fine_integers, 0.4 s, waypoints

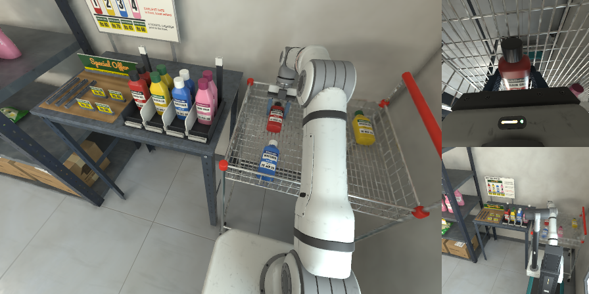R 669 107 823, -37 0 -93, -2 -100 0, 60. Base. Camera -4 170 1413, 59 16 -79, 27 -96 0
66920,10688,82317,30842,-303,-5919,5952,0,0,0

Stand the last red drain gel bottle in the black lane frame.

66952,10672,83085,30877,-292,-5938,4752,-3,8,-1
